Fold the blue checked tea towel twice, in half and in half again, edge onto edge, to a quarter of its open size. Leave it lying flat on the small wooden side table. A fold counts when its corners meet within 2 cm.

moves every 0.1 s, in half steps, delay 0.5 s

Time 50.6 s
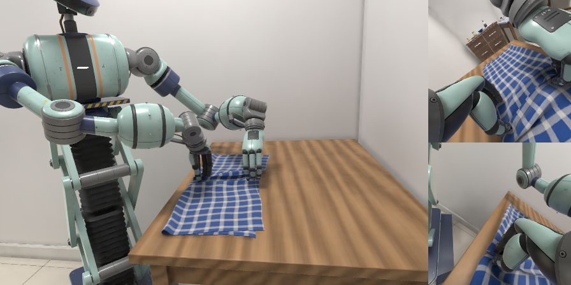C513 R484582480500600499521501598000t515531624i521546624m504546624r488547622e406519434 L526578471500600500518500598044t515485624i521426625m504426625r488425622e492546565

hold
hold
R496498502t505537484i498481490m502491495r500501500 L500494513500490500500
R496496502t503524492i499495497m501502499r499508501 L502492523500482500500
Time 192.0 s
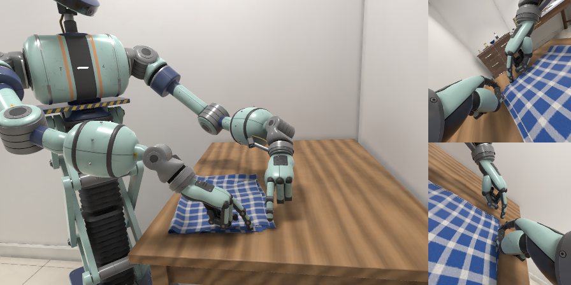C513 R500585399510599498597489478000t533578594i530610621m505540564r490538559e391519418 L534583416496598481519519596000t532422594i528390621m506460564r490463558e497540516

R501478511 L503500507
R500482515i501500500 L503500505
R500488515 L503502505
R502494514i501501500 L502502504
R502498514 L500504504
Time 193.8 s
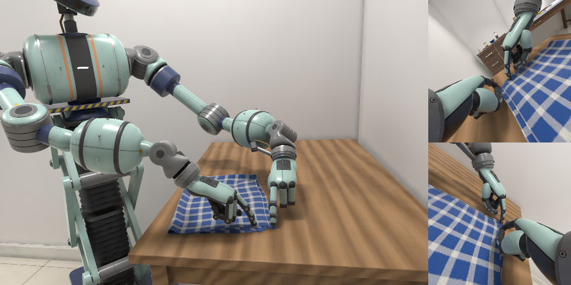C513 R502584402510599498597490478000t533578594i529610621m505540564r490538559e393519419 L536586416496598481519519596000t532422594i528390621m506460564r490463558e497539516

hold
hold
L497502503i501500501
hold
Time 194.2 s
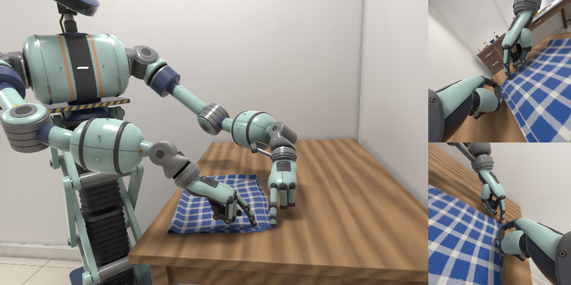C513 R502584402510599498597490478000t533578594i529610621m505540564r490538559e393519419 L536587416496598481519519596000t532422594i528390621m506460564r490463558e497540515

Li500502501
hold
hold
R493498503 Li500503501
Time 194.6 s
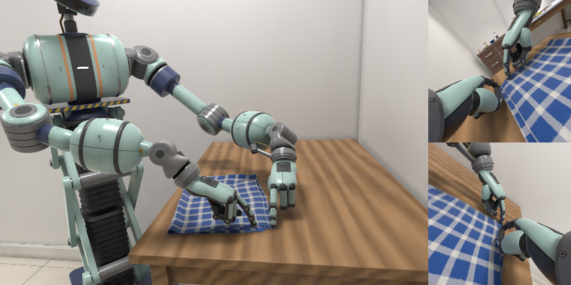C513 R502584402510599498597490478000t533578594i529610621m505540564r490538559e393519419 L536588416496598481519520596000t532422594i529390621m506460564r490463558e497540515

R490498502
R489498501 Li500504501
R489496501
R490496502
R490496502i499499500 L498502505i499504502
hold
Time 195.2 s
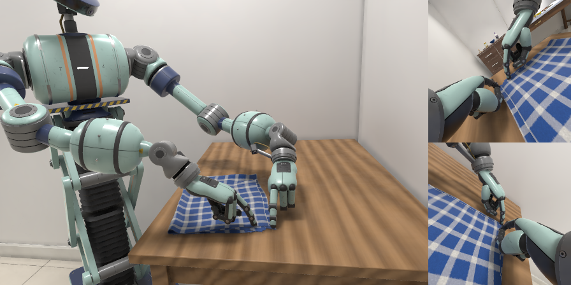C513 R502584402510599498597490478000t533578594i529610621m505540564r490538559e393519419 L536588416496598480519520596000t532422594i529389621m506460564r490463558e497540515

Ri499499501 Li499505502
hold
hold
R496490506i501500500 L497492508i499505502
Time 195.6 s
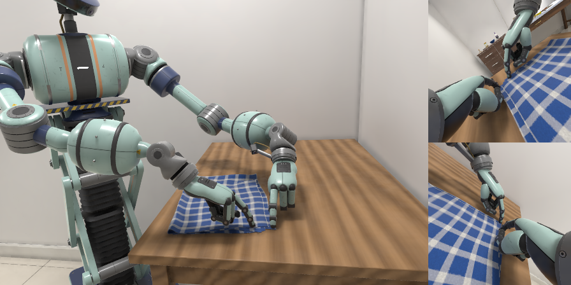C513 R501584401510599498597490478000t533578594i529610621m505540564r490538559e392519418 L536588416496598480518520596000t532422594i529389621m506460564r490463558e497540515

R496484506 L497482512502502499500
R496482506 L498476521
R496484506 L500472529i500499499
R500486509 L500474544i501497499
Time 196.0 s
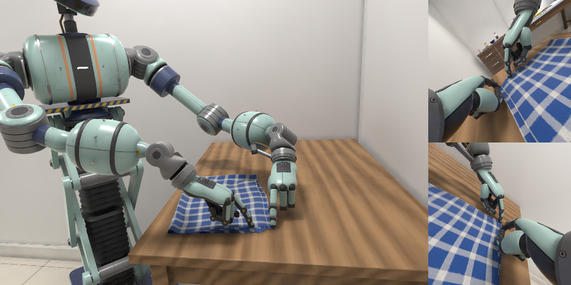C513 R501584401510599498597490478000t533578594i528610622m505540564r490538559e392519418 L536588416496598480519520596000t532422594i529389621m506460564r490463558e497540515

R506490513 L501480555i501496499
R512494516 L503486565
R515496517 L502494567
R515498519 L500502566
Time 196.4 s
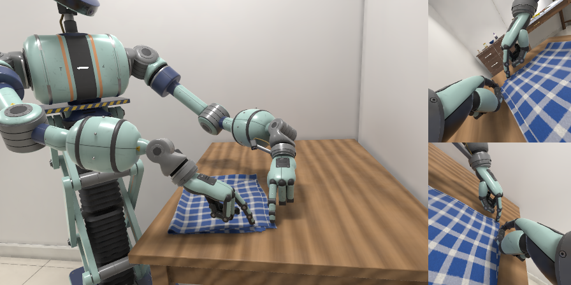C513 R501582401510599498597490478000t533578594i529610622m505540564r490538559e391518418 L536584419496598481520519596000t532422594i528394623m506460564r490463558e497540517

R515500519 L501508559
R513502518 L500512548
R508504518 L501516537
R502504514 L499518522
